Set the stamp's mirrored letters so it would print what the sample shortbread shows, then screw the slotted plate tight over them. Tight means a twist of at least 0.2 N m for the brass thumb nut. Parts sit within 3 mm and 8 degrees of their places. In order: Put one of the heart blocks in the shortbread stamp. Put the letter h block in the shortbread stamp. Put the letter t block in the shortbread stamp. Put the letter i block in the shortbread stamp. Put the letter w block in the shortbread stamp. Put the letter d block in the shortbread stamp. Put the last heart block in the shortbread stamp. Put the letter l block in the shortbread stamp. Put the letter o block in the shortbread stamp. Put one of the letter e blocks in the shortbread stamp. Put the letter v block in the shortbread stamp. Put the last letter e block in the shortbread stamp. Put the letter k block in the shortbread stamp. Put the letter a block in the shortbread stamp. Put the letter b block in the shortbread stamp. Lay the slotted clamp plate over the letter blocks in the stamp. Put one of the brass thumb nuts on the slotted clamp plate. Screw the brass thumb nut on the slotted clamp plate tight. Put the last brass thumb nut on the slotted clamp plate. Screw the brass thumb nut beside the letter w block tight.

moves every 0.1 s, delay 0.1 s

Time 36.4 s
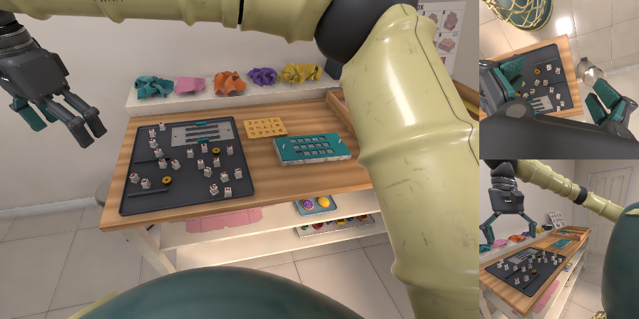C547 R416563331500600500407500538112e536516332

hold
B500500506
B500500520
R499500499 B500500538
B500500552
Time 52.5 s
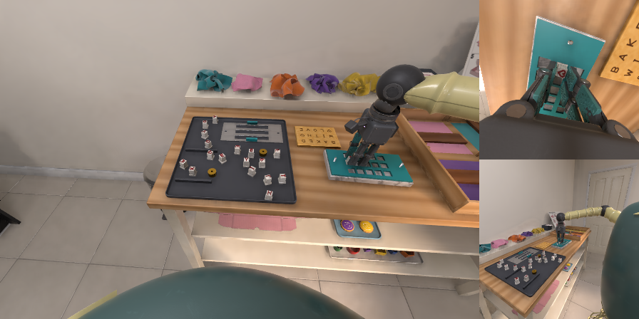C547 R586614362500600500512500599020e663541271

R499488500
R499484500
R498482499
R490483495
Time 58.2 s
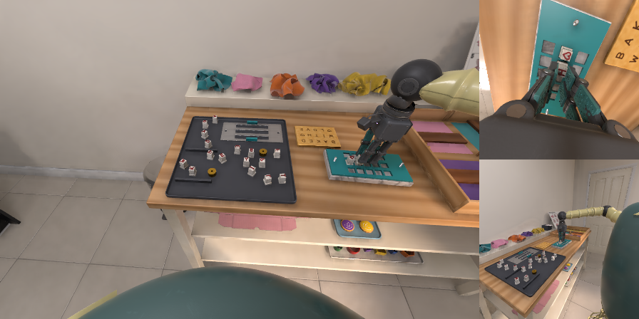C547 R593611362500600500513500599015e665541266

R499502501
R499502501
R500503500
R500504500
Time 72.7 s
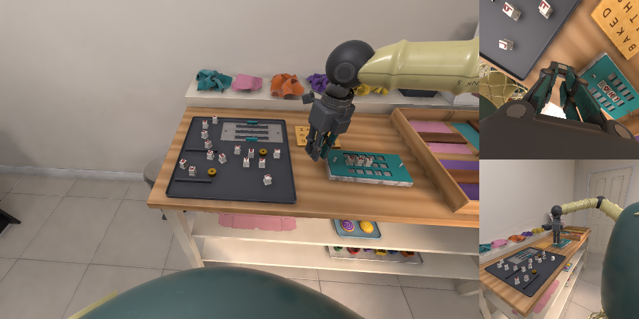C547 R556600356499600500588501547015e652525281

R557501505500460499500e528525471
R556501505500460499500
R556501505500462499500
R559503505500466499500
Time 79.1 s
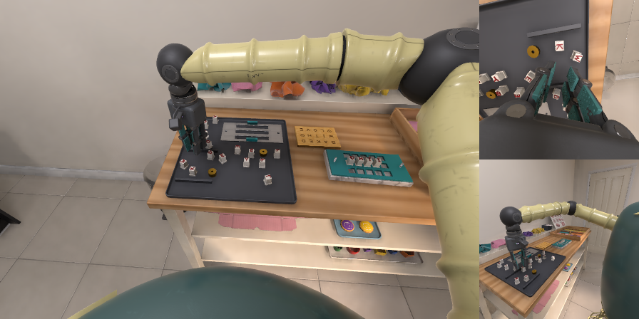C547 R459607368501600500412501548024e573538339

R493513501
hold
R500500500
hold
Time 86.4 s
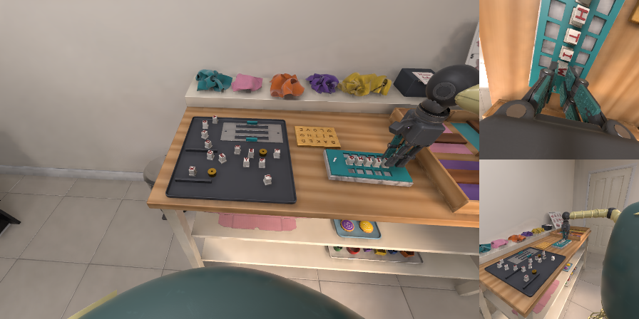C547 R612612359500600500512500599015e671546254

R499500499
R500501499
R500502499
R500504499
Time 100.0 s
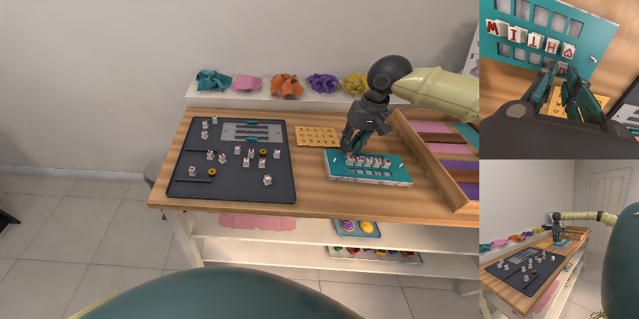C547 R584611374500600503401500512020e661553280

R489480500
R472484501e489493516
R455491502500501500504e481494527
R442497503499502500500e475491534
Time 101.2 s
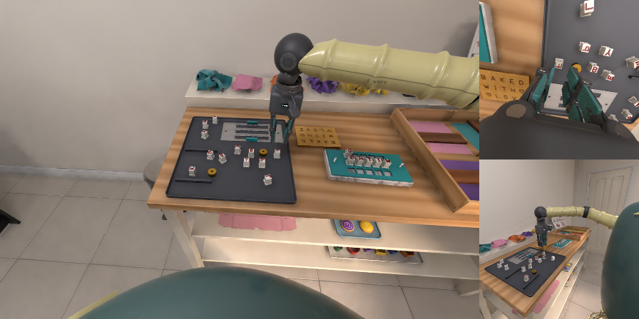C547 R521602377501600501402500520024e623542319

R435501502499503501500
R435501502500503500500e448499528
R436504503500503500500
R439510503500502501500
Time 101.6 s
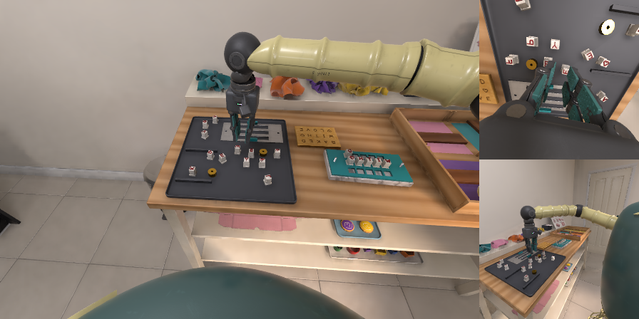C547 R492602378501600500403501525024e599541332

R453516502
R472520501
R488516500
R497507500
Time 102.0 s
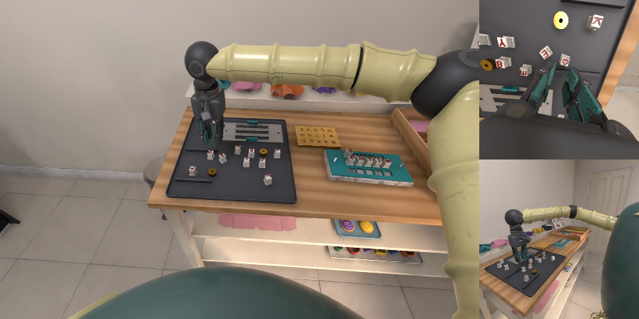C547 R475609378500600499403501526024e587544337

R500501500
R500500500
hold
R501504499
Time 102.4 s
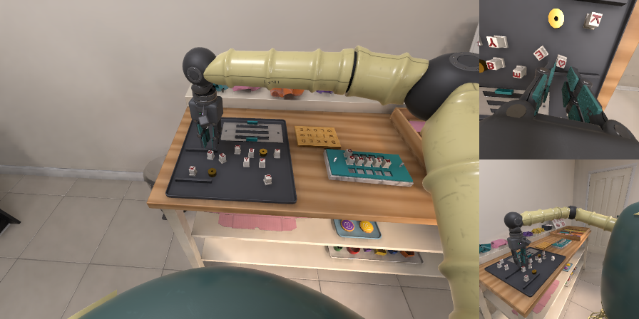C547 R474610378500600500403500526024e587544337

R500510495
R500515495
R500516497
R500511499
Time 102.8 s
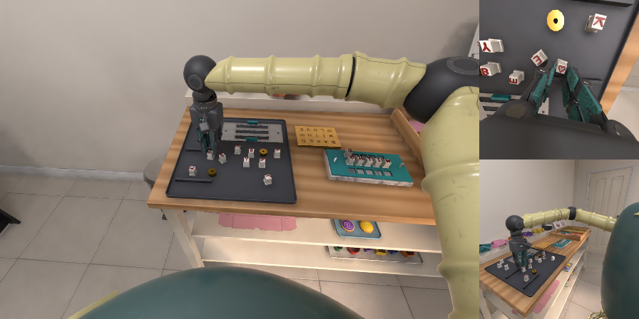C547 R474617377500600500403500526024e587547338

R500504500
R500500500500499500486
hold
R500500500500500500500
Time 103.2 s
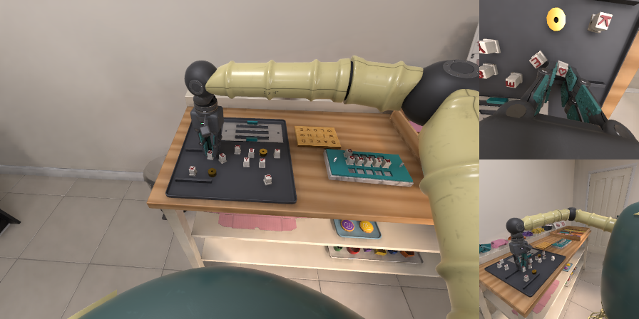C547 R474617377500600500403500525015e587548338

hold
R500494500
R500485500500500500494
R505472499500501500500
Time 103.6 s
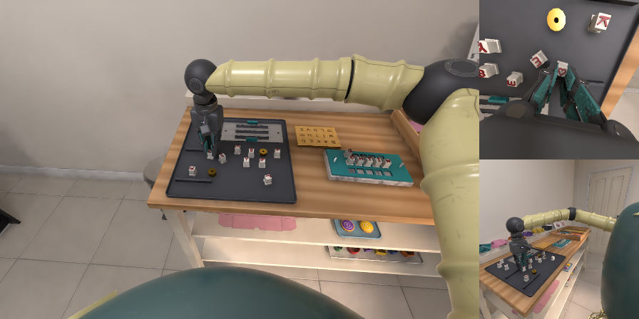C547 R474614377500600500403500526015e587546337

R515460496500503500500
R530462493500510500500
R546477490500519500500e542487480
R555491489499527500500
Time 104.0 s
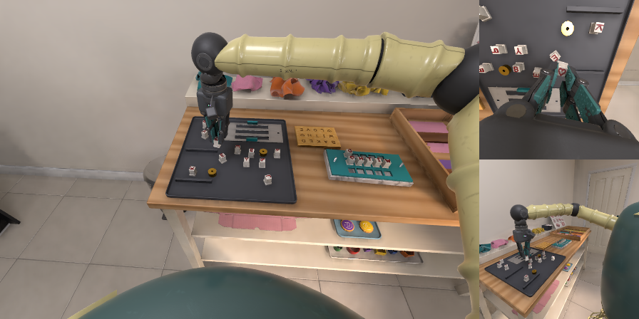C547 R490600374499600501411499545015e599538331

R555498490499534500500
R551500489499538499500
R549500488499539499500
R550499489499539500500
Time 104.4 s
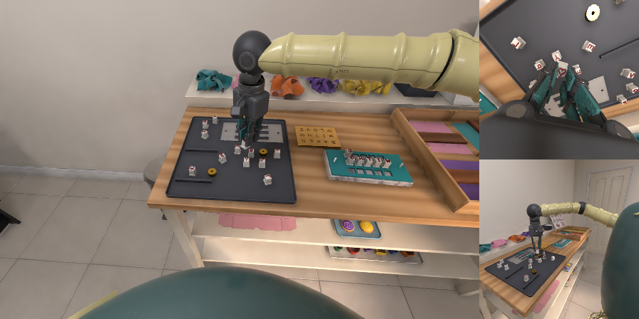C547 R509599369500600501443499582015e619533319

R551500490499538500500
R550500490499538500500e536494468
R549500489500538500500e535496467
R549500489500538499500e533494465
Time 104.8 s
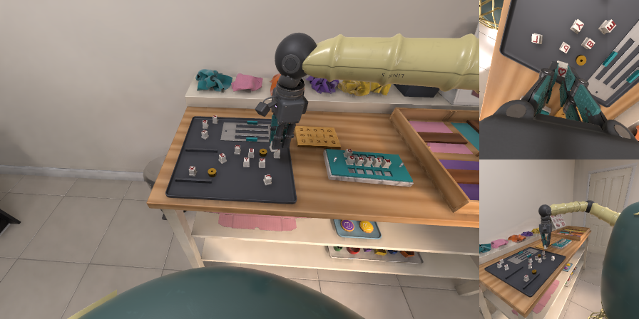C547 R531600365499600500497500600015e635531304

R549499489499539499500e531494464
R548500488499539500500
R549499490500538500500
R549500490500538499500
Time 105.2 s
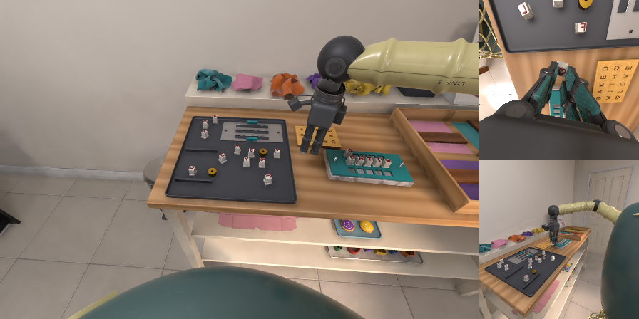C547 R553599360499600500552500585015e648528288

R549500491499539499500
R547500490499538499500e523501464
R548500490500538499500
R550501489500538500500
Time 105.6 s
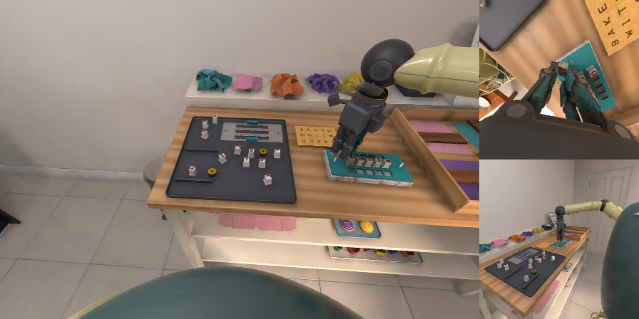C547 R574600355500600500591500542015e659528271

R552500489500537500500
R555501488500532499500
R557504488500525499500e519513459
R549511490500516499500
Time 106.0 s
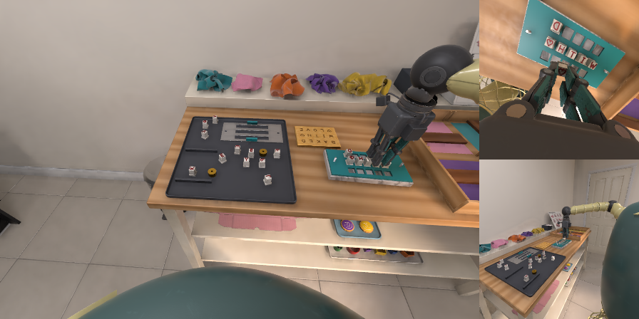C547 R598601350499600501600501495015e668532252

R531521493499507499500
R515523497499502499500
R504518499
R500511500
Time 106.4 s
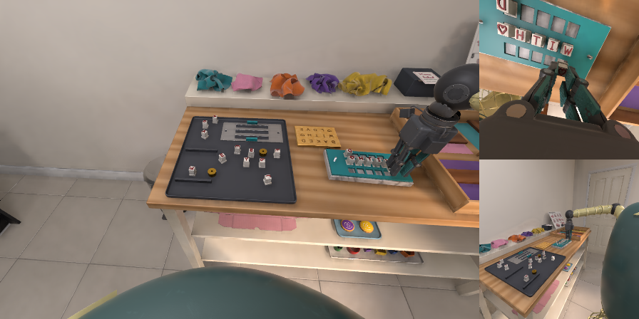C547 R607609348500600500599500488015e670536247

hold
hold
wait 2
R499499501
hold
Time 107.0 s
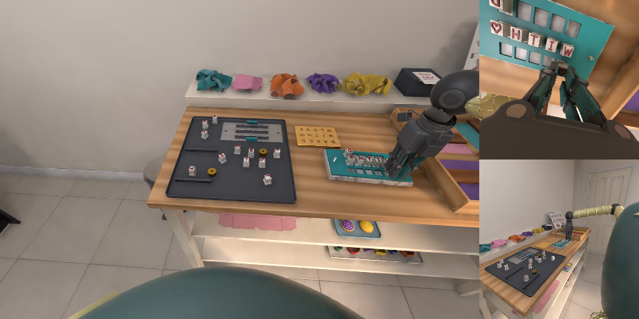C547 R607610348500600500599500488015e670537248

R499500500
R499502500
R499503500
R500504500
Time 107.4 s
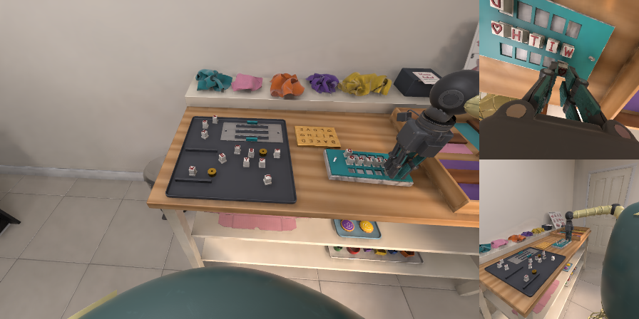C547 R607611348500600500599500488015e670537248

R500504500
R500503500
hold
hold
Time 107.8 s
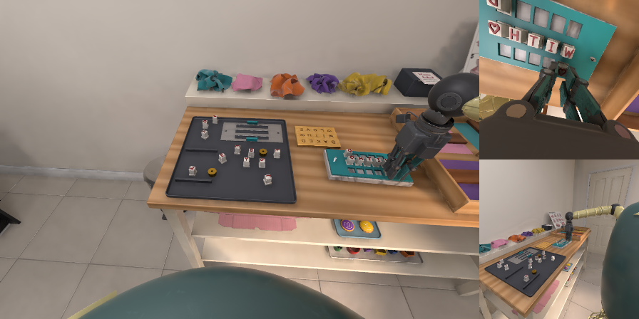C547 R607612348500600500599500488015e671537248

R500500500
R500499500
R500499499
hold
R499501499
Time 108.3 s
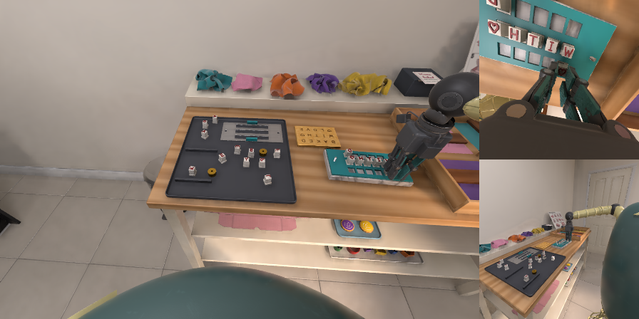C547 R607612348500600500599500488015e670537247

R499502500
R500503500
R500503499
hold
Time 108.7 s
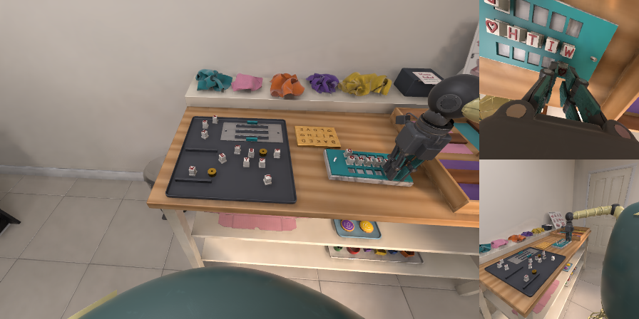C547 R607613348500600500599500488015e671537247

hold
R499500500500500500514
R499500500500500500505
hold
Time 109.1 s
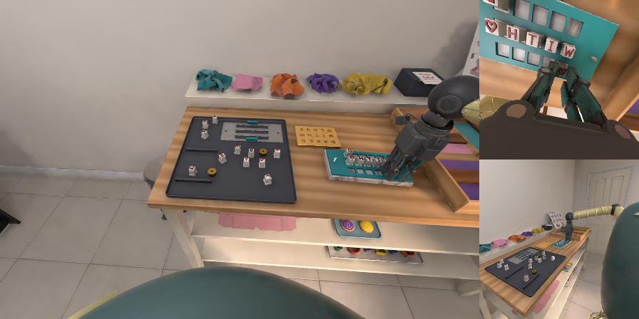C547 R607613348500600500599500488029e671538247

R500500500
R500499500
R499493500
R499486500
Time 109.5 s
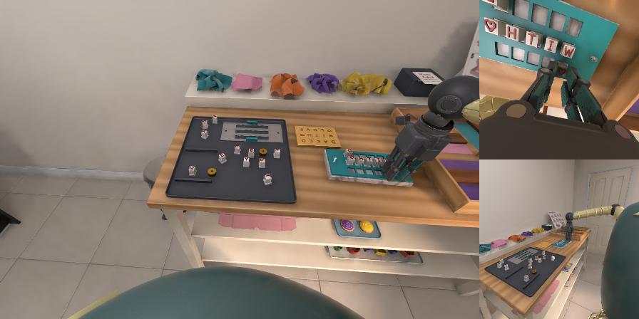C547 R607612348500600500599500488020e671537247

R499482500
R497482499
R486483499e497494505
R472486499500499500500
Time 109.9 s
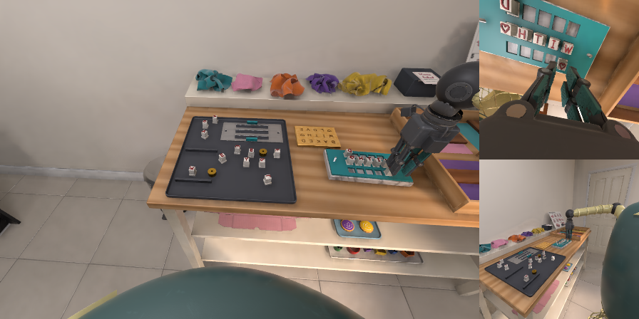C547 R603604348500600500599500488020e670534247

R456492499500496500500
R444496498500494500504
R439499496499492500500
R438500496500491500500e480488538
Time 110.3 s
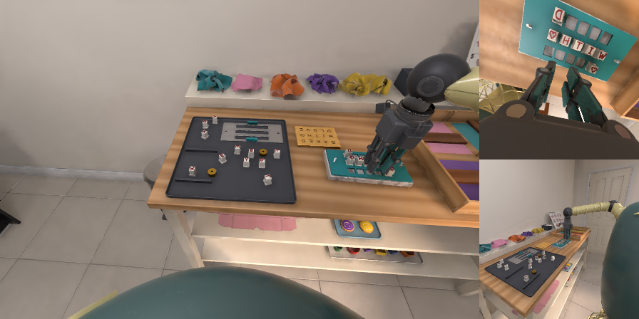C547 R579602346501600500600499498024e663528259

R438500496500491500500e479490539
R438500496500491501500
R438500497500491501500
R438500496500491501500
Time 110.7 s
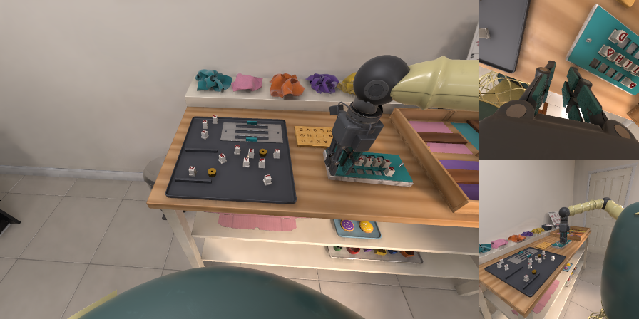C547 R556602345501600500599499510024e652522277

R438500496500491501500e466490542
R439501496500491501500e464493542
R441507497500492501500e462495541
R447513498500494501500e463499538
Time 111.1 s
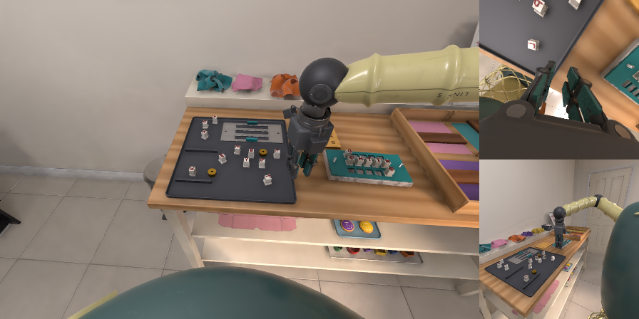C547 R530604343501600500597499523024e636518296

R464517499500497501500
R482518499500498501500
R494512499
R498504500
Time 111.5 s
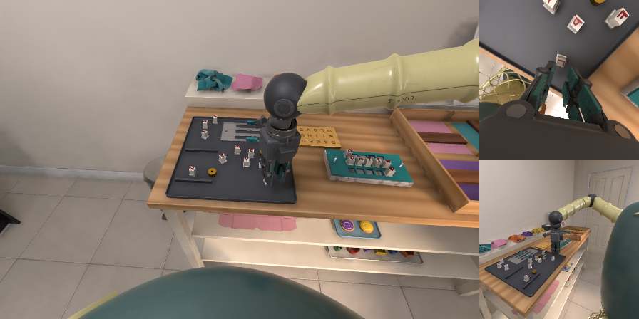C547 R519610343501600500596500526024e628519304

hold
hold
R499507503
R498515505500499500500
